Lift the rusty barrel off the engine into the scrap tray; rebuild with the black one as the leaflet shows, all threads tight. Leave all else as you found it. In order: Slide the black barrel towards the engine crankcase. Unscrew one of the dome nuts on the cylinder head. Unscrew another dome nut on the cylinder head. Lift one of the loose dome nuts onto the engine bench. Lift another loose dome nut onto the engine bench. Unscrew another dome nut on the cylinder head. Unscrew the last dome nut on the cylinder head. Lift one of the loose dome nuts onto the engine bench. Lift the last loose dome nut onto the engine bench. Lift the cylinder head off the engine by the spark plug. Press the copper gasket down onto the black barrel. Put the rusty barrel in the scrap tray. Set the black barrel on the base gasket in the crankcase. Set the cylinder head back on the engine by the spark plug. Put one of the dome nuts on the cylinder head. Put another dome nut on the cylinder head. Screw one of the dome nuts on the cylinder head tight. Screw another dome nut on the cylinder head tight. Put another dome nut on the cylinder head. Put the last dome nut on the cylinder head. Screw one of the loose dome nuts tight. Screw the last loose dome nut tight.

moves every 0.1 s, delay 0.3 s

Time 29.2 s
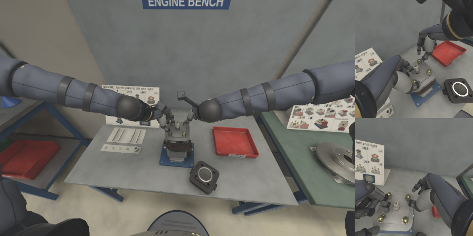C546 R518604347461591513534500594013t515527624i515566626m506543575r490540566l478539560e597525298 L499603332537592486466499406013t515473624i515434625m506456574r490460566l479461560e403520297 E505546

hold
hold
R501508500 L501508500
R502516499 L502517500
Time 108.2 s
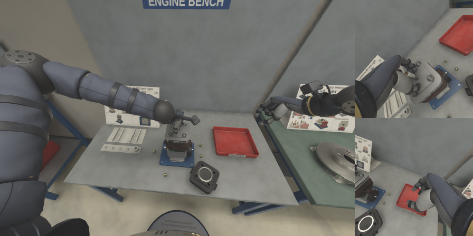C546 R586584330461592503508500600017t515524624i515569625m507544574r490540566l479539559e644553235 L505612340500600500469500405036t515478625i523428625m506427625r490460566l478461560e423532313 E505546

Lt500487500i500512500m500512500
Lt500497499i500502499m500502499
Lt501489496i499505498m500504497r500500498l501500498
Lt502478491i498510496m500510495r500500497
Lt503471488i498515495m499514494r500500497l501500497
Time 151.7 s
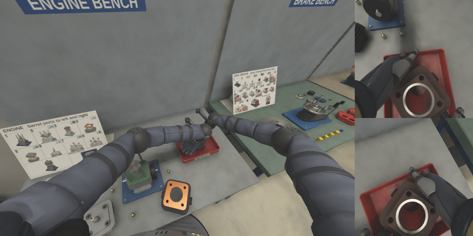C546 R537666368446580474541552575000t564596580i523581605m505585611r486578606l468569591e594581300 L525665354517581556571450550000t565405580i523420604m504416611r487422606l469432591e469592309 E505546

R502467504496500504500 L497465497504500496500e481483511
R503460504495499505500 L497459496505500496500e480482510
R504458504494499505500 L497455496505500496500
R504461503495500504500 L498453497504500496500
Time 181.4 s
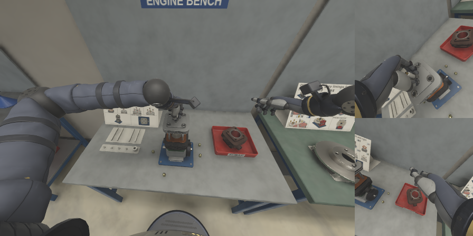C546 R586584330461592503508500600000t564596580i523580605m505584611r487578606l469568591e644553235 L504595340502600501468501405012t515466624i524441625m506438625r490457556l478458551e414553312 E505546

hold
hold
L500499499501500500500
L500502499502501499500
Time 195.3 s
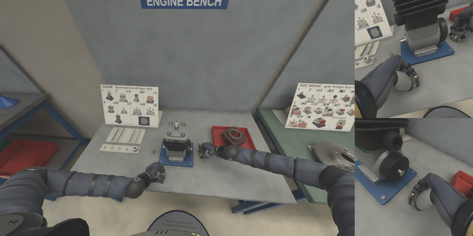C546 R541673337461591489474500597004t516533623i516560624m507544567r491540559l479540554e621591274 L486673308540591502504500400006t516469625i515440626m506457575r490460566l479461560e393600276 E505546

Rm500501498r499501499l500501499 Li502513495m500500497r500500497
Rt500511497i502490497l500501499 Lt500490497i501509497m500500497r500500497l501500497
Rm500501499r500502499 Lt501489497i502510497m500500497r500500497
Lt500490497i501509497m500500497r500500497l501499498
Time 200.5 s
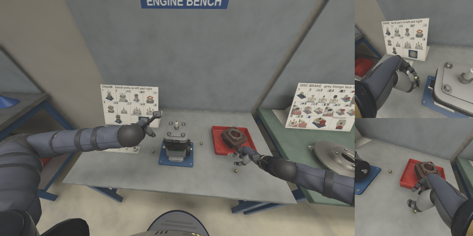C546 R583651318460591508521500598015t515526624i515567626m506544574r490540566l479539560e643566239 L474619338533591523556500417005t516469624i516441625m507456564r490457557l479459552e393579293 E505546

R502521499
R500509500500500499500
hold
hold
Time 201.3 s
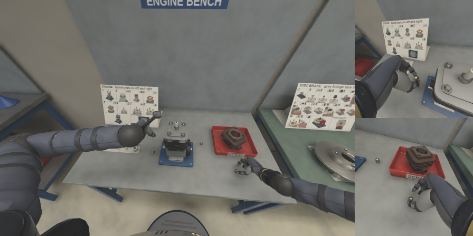C546 R590665313461591513531500595015t515526624i515567626m506544574r490540566l479539560e643571238 L474619338533591523556500417005t516469624i516441625m507456564r490457557l479459552e393579293 E505546

R500519499
R500514499500499500500
R500506499
R500503499
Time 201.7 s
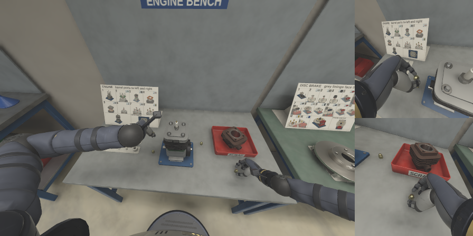C546 R590672313460591509523500597015t515526624i515567626m506544574r490540566l479539560e641574240 L474619338533592523556500417005t516469624i516441625m507456564r490457557l479459552e393579292 E505546

hold
Ri500501499
Rt499505500i500494500
Ri500495500
Rt499505500
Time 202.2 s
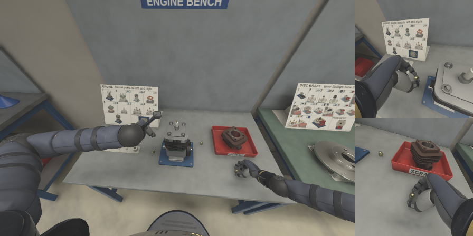C546 R590673313460591509522500597015t515526624i515567626m506544574r490540566l479539560e641575241 L474619338533591523556500417005t516469624i516441625m507456564r490457557l479459552e393579293 E505546

Rt499506500i500494500
hold
Rt499506500
Rt500505499i501496499
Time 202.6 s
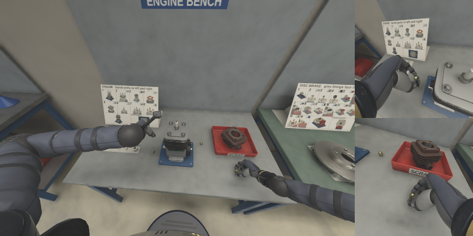C546 R590673313460591509522500597010t516528625i515563626m506544574r490540566l479539560e641575241 L474619338533591523556500417005t516469624i516441625m507456564r490457557l479459552e393579293 E505546

Rt500510497i502491497m500500499r500500499l500500499
Rt500515495i502486495m500500497r500500497l501500497
Rt500516495i502486495
Rt500516495m500500497r500500497
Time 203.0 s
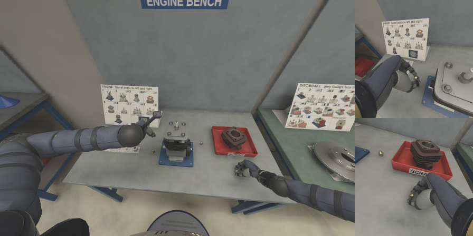C546 R590673313460591509522500598007t516529625i516559626m506544574r490540566l479539560e641575241 L474619338533591523556500417005t516469624i516441625m507456564r490457557l479459552e393579293 E505546

Rm500500497r500500497l501500498
Rm500500497l500500498
Rm500500497r500500497l500500498
R500499501m500500497r500500497l500500498
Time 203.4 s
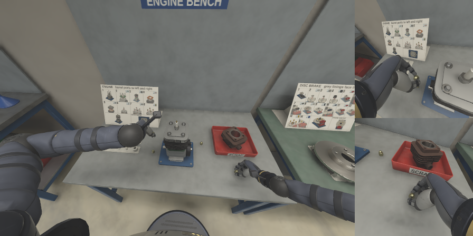C546 R590673313460591509522500598005t516530624i516557625m506544571r490540563l479539557e641575241 L474619338533591523556500417005t516469624i516441625m507456564r490457557l479459552e393579293 E505546

R500492501
R500483501t500514496i502488496m500500497r500501497l500501498
R500475500t500509498i501492498m500500497l500501498
R500477499t501508498i501494498
R500488499r499502500l500501499
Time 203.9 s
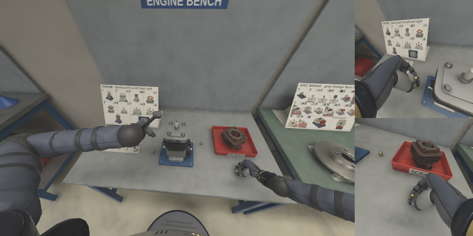C546 R590672313460591509522500597005t515531624i516557625m506544567r491540559l479539554e641574240 L474619338533592523556500417005t516469624i516441625m507456564r490457557l479459552e393579292 E505546

Rt501507498l500501500
Rm500500501
hold
R495494503500498500500 L504495499500498500500
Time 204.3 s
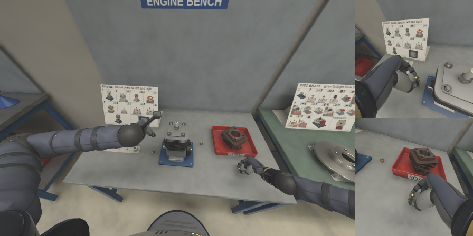C546 R590664313461591509523500597006t515531624i516558626m506544564r490541557l479541552e643569238 L474619338533591523556500417005t516469624i516441625m507456564r490457557l479459552e393579293 E505546

R485483508500494500500 L511486497500496500500
R475475513500490500500 L520477496500493500500
R468471517500486500500 L527472495500490500500e541499533
R465470518500485500500 L531471494500489500500t500492498i501508497e547479539
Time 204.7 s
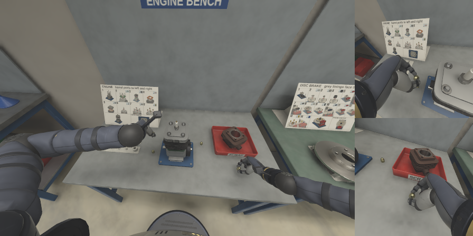C546 R589663313460591509521500598006t515531624i516558626m506544565r490543557l478541552e643568238 L475618338533592523557500418005t516469624i516441625m507456564r490457557l479459552e394580294 E505546

R465469518500485500500 L532472494500489500500t500491498i501510497e546449540
R465469518500485500500t502507499l500500501 L527478494500489501500t500489497i502512496m500499499r500500499l500499499e543440532
R463469518500484500500 L520492495500491501500t501487497i502512496e535460519
R462469518500484500500 L514506497499495500500t501485496i502513495e522480510
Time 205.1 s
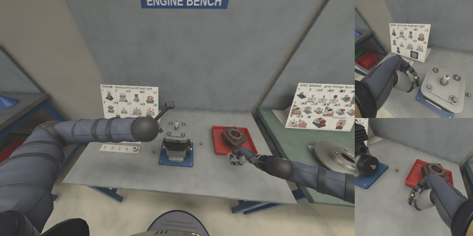C546 R576650320460591501503500600006t515531624i516558626m506544565r490543557l478541552e642565245 L485607335530591528568500427005t516468624i516441625m507456564r490457557l479459552e410576307 E505546

R462468519500484500500 L506515499t502488496i502511496m500500499r500499499e510493504
R462468519499485500500 L500515500t501490497i501510497e504501500
R462467520500485500500 L499508500500500500500t501494498i501506498e500502500
R463469519500484500500 Lt501495499m500500501
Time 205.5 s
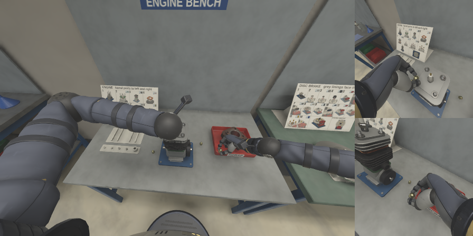C546 R559637328460591492479499598006t516531625i516558626m506544565r490543558l478541553e638558260 L495603334525591532577501436004t515468624i516442625m507455563r490458557l478458551e424558317 E505546

R463469518500485500500 Lt500493499i501507498r500501501l500501501
R462468519500485501500 Lt500493498i501506498
R462468519500484501500 Lt500493498
R462468518500484501500 Lm500501501
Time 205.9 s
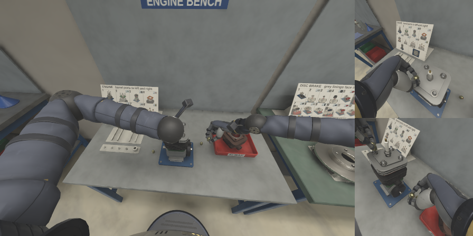C546 R543623336464592482456500590006t516531625i516558626m506544565r490543558l478541553e629546277 L495607334525591532577501437005t516468624i516442625m507455563r490457556l478458551e426558317 E505546

R463468518500485500500
R466474516500486500500e470499525
R471487514500489500500e471502522
R480502510500492500500e478508516
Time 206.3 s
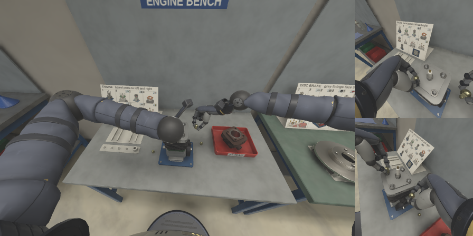C546 R526608344469591474436500577006t516531625i516558626m506544565r490543558l478541553e618546289 L495607334525592531577500436005t516468624i516442625m507455564r490458557l478459552e425559317 E505546

R491514505e488512509
R498517501e498510502
R501511499e501507500
Re500500500
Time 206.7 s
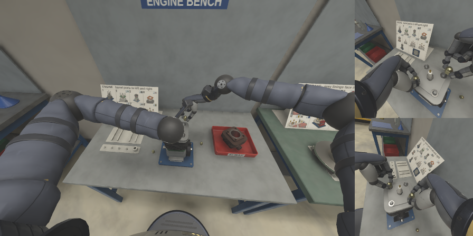C546 R514603349474591469423500564006t516531625i516558626m506544565r490543558l478541553e606548299 L495607334525592531577500436003t516467624i516442625m507456564r490458557l478459552e426559317 E505546

hold
Lt500495499i501507498
L500500500t500494499m500499499
Lr500499499l500499499
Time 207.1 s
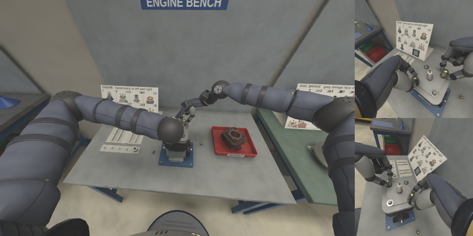C546 R514608350474591469423500564006t516531625i516558626m506544565r490543558l478541553e605551300 L495607334525592531577501436001t516466624i516443625m507456564r490458557l478459552e425559317 E505546

Lt500493498i501507498
Lt500493498m500500499
L500500500
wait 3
R500501500 Lt500494498i501506498
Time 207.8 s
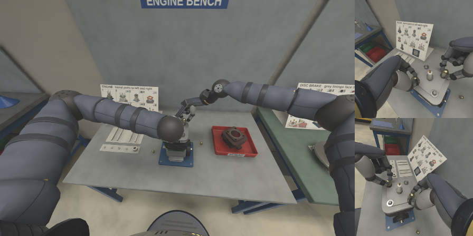C546 R514607350474591469423500564006t516531625i516558626m506544565r490543558l478541553e605550300 L495607334525592531577500436001t516466624i516443625m507455563r490457556l478458551e425558317 E505546

R500502500 Lt500498499i500502499
R500502500 Lt500501500i500499500
R499502500 Lt500502500i500498500
R499503500 L500503499500502500500t500503500i500497500
R500503499 L500506499500503499500t500504500i499496500
R500503499 L499506500500502499500t499505500i499493500m500500502r500500503l500500502
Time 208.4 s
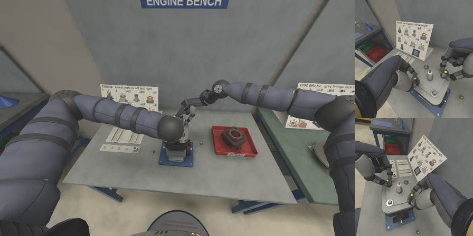C546 R514608350474591469423500564006t516531625i516558626m506544565r490543558l478541553e605550300 L495607334525592531577500436003t516467624i516442625m507455563r490457556l478458551e425558317 E505546

R500503500 L500505500t499505500i499493500m500501507r500500504l501502505
L500504500t499502500i499495500m500501505r500501504l501503505
Rt500507498i501492498 Li500499500m500503505r500504505l501502505
Lm500502504r500503504l500500503
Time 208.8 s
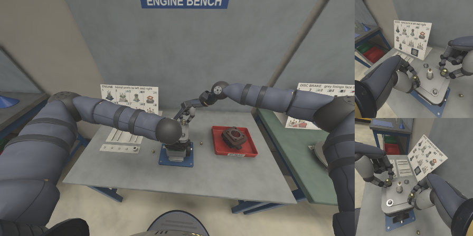C546 R513609350474591469423500564005t516531625i516559626m506544565r490543558l478541553e605551300 L495609334527591530575500434011t516472624i515436625m507455564r490457558l478458552e424559317 E505546

L500500500r500502503l500500502
Lr500500502l500500502
Lm499499502
Rt499507498 Lt500497500i500502500m499498503r500499502
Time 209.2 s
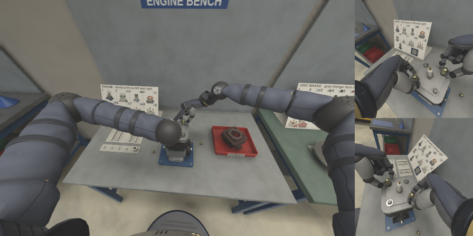C546 R513609350474591469423500564005t517531625i516559626m506544565r490543558l478541553e605551300 L495610334527591530575500434012t515473624i515433625m507458571r490460563l478460558e424560317 E505546

Rt499508498i501491497l501500500 Lt500496500i501508500
Rt500509497i502489496m500500499r500500499l501500499 Li500506500
Rt500511497i502488496 Lt500497500i500504500
Rt500513496i502487495m500501498 Lt500497500i500503500
Rt500514496i502485495r500500499l500500499 Lt500499500i500502500
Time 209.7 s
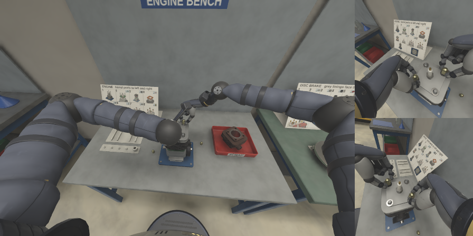C546 R513609350474591469423500564005t516531625i516558626m506544565r490543558l478541553e605551300 L495610334527591531575500434008t515470624i516437625m506457574r490460566l478461559e424560317 E505546

R501501500t501515496 Lt501494498i501507498m500500498r500500498l501500499
L500501500t501489496i502511496m500500497r500500497l501500497
R501501500500501500500i503485494r500501499 L500501500500501500500t501487496i502512495m500500497
R501501499500506500500 L500501501500506500500t501487496i502513495m500500497r500500497
R501502499500512500500t500512496i502487495 L500500501500511500500i502512496m500500497r500500497l500500498
R501502499500517500500t500513496i502486495 L500500501500515500500m500500497l500500498
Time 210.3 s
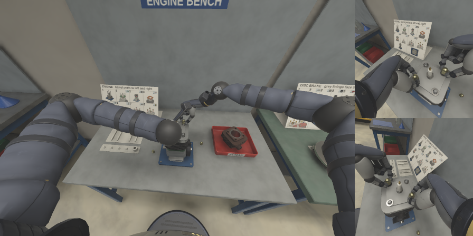C546 R513609350474591469423500564005t516532625i516558626m506545563r490543556l478541551e605551300 L495610334527591531575500434004t516468624i516441625m506456572r490460564l479461558e424560317 E505546

R501501499500519500500t500514496i502485495e500468496 L500501501500518500500m500500497r499500497l500499498e477493492
R501502499499520500500 L499501501500519500500m500500497l501499498
R501502499499519500500t501514496 L499500502500518500500m500500497r500499497l500499498
R501501498500513500500 L500500501500512500500
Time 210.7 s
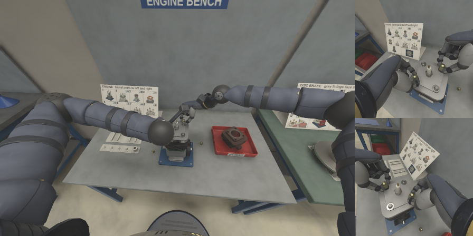C546 R513609350468591475437499578005t516531624i516558626m506545563r490543556l478541551e607546299 L495610334532591525562500421004t515468624i516441625m506456569r491460561l479460555e419559315 E505546

Lm500500497r500499498l500500498
hold
R501502500
Rt502511497i501488496 Lt501489497i501511496m500499499r500499499l500499499
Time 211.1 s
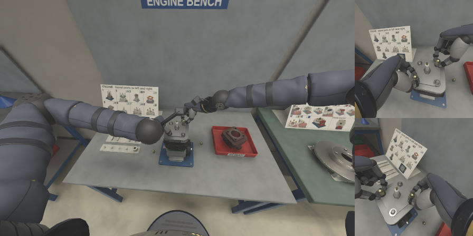C546 R514609350463591483457499590005t515532624i516558626m506545563r490543556l478541551e603530297 L495610334537591518543500410004t516468624i517441625m506456566r490459558l479459553e410557311 E505546

Rt501505499i501494498 L500500501t500495499i500505499
Rt500499500i500501500e501502500 L500499501t500501500i500499500m500500501r500500501l500500501
Rt499498500i500502500 Lt500502500i500498500r500501501l500501501
R500501500t500497500i500503500 Lt500503500i500497500
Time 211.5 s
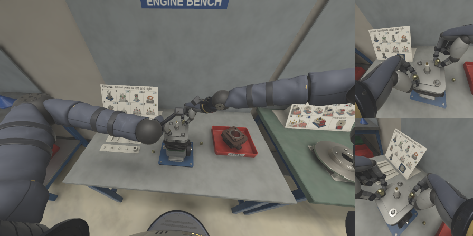C546 R514609350463591483457499590005t515531624i516558626m506545563r490543556l478541551e602530297 L495610334537591518544500410005t516468624i516441625m506456563r490458557l478459551e409557310 E505546

Rt500496500i500503500 Li500497500
Rt500496500i499507500m500500502r500499502l500499502
Rt500498500m500499506r500498506l501498505 Li500497500m500500502r500500501l501500501
Ri499503499m500499504r500499504l500499504 Lt500501500i499497500m500502504r500501504
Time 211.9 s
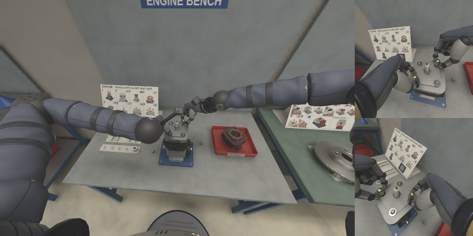C546 R514610350463591482457500590009t515529625i516561626m506545563r490543556l478541551e602530297 L495610334537591518544500410009t515471624i516438625m506456564r490459558l478460552e409557310 E505546

Rm500499507r500497504 Lm500503505l501501505
R496500498t500501500m500501504r500498504l500500502e501505501 L496500497m500500506
R490500494e500508503 L490500494t500501500r500500502
R495500490m500500502e505505499 L495500491m500499504r500500502l500500502
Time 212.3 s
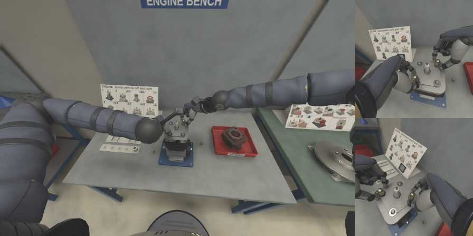C546 R514610350463591483457500590014t515526625i515567626m506544567r490542561l478540555e602530297 L495610334537591518544500410011t515472624i516435625m506457567r490460560l479460553e409557310 E505546

R507499487m500500502r500500502l501500502 L507500488r500500502l500500502
R519500496 L519500495m500500502r500500502e521498512
R524500509m500500502r500501501 L525499509m500499501r500500502
R517501519r500501501l500500501 L517500518500501500500l500500501
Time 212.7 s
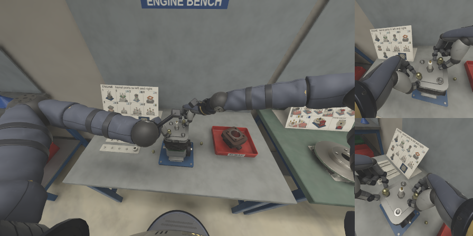C546 R512610347463591483457500590014t515527625i515567625m507544572r490539564l478540557e604532298 L493610331537591518544500410012t515473624i515434625m506457573r490460563l479461558e408557309 E505546

R501501522i500493499 L501500521i501506499r500500502
R482500514i500498500m500499501 L482499514i500501500
R470500502e476491512 L470500502
R474499490i500501500e480485507 L474500490
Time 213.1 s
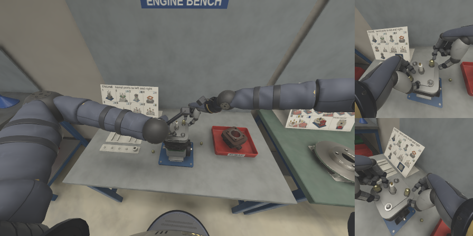C546 R518610351463591483457500590014t515527625i515568625m507544574r490540566l479540559e607534295 L499610335536592518543500410013t515473624i515433625m506457574r490460565l479461559e413556313 E505546

R483499480e492492502 L484500483
R496500480t512508500e507500496 L497500482t494491499
R513500485t504504499e518503490 L513501484t498496500
R525501496t501501500 L526501495t500499500
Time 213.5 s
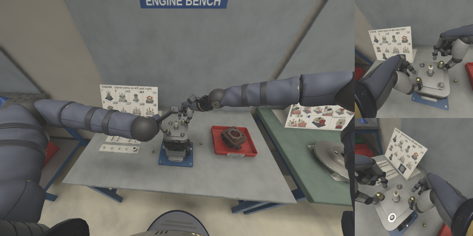C546 R509610351463591482456500590018t510522625i515567625m507543575r490540566l479540559e600533299 L491610335537591518543500410019t518479625i515433625m506456574r490460566l479461560e405556308 E505546

R530500508t499499500 L530500508e529498515
R519501518 L519499517t501501500
R503501521i500493499 L503500521i501506499
R485500515t499500500i500498500 L484500516i500501500
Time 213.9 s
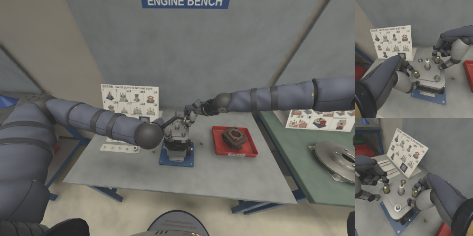C546 R515609346463591483456499590015t516528624i516572626m507543575r490540566l479540559e607533296 L497610331536591518544500410015t515472624i514428626m506456574r490460566l479461560e411557311 E505546

R471499505 L471500505
R473500493e479488509 L473500492
R481500482t506504500 L481500483t495496499
R493500479t512508500 L494499481t493491499e498499499
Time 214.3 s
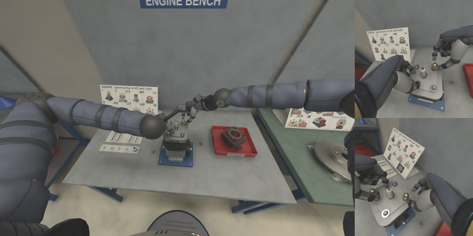C546 R514610353463591482456500590014t514526624i515567625m507543575r490540566l479540559e605537297 L495610338537591518543500410014t517474624i515433625m506456574r490460566l479461560e410556311 E505546

R509500483 L510500483e515500510
R524500494t501501500e522504488 L524501493t500499500e527500516
R532501506t499499500e524514488 L532500506
R521501516t498499500e512515496 L522499516
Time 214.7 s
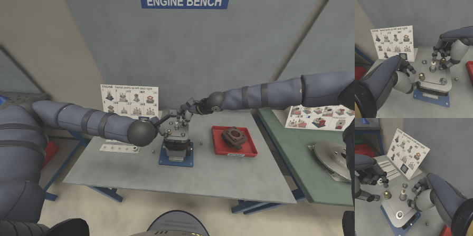C546 R510610347463591483457500590013t516527624i515567625m507543575r490540566l479540559e602532299 L492610331537591518543500410013t515473624i515433626m506456574r490460566l479461560e406557308 E505546

R506501521i500493499e497510505 L505500521i501507499
R487499517e486505511 L486500517i500502500
R473499507i500499500e479498513 L473500507
R473500494e481491509 L473499494
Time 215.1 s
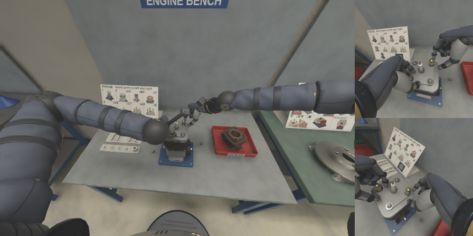C546 R518610350463591483457500590014t516527624i515568626m507543575r490540566l479540559e608535295 L499610335536592518543500410013t515473624i515432626m506456574r490460566l479461560e413556313 E505546

R480499484 L480500485t496497499
R491500479t511507500 L492500481t493492499
R505500481 L506500481t496493499
R521501491t501502500 L521500491t499498500
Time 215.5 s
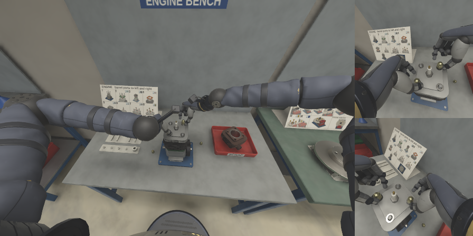C546 R510610351463591482456500590019t508521624i515566626m507543575r490540566l479540559e601535299 L491610336537591518543500410020t520480625i515433626m506456574r490460566l479461560e405556308 E505546

R531500504t499500500 L531500504t501500500
R523500515 L523500515t501501500e519497510
R510501522e497507504 L509501521i501506499
R491499517 L491499518
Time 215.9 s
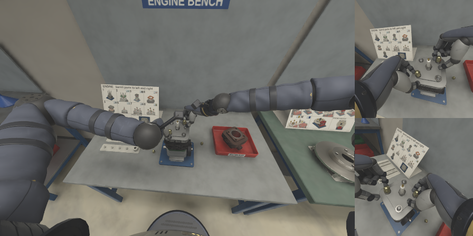C546 R515610346463591483456499590014t516528624i516570626m507543575r490540566l479540559e606533296 L496610331536591518544500410014t514472624i514429626m506456574r490460566l479461560e411557311 E505546

R476499509 L476499509
R472501497 L472501496
R477499486 L477500486
R488500479t510506501e500496499 L488500480t492494499
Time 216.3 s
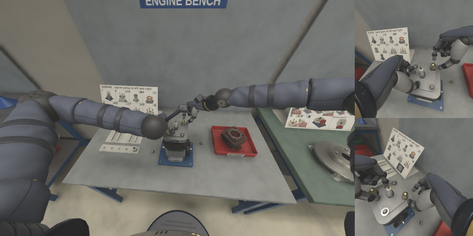C546 R515610353463591482457500590013t515527624i515567626m507543575r490540566l479540559e605535297 L496610338536591518543500410013t515473624i515433626m506456574r490460566l479461560e411555312 E505546

R502499480t508508500e514500492 L502500480t494492499
R519500489t502502500e520501488 L519501489t499498500
R531501502t499500500 L531500502t501500500
R525501514 L525500513
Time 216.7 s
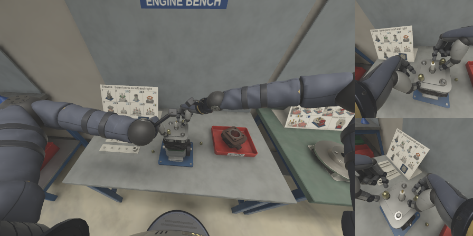C546 R510610348463591483457500590014t515526625i515567626m507543575r490540566l479540559e601533299 L491610332537591518544500410014t515474625i515433626m506456574r490460566l479461560e405556308 E505546

R513501522 L512500520
R494500518 L494500518
R478500511 L478500511e478494489
R472499499 L472500499
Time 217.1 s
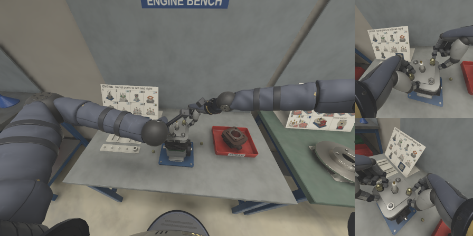C546 R518610350463591483457500590013t515527625i515568626m507543575r490540566l479540559e608534295 L500610334536591518543500410013t515473624i515432626m506456574r490460566l479461560e414557312 E505546

R476499488e480484507 L475499488
R486500479t509504500e490484501 L486499481t494494499
R498499478t511508499e507494494 L500500479t494491498
R516500487t503503499e522508489 L517501487t499497499
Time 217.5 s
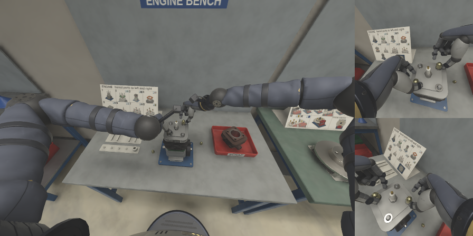C546 R511610353464591482457500590018t505522624i515567626m507543575r490540566l479540559e602536299 L492610336537591517543500410020t520480626i515433626m506456574r490460566l479461560e407556309 E505546

R530501500t500501500 L530500500
R526501511 L525500511t501501501
R512502518i499495499 L512500517
R500500512t499499500i500495499 L501500513
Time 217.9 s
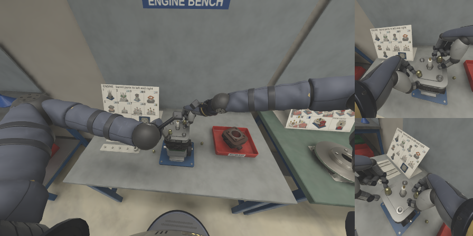C546 R514610346463591483457500590012t517528624i516568626m507543575r490540566l479540559e606533297 L496610330537591518544500410013t514472624i514432626m506456574r490460566l479461560e410557310 E505546

R496499505i499499500 L496500505
hold
hold
hold
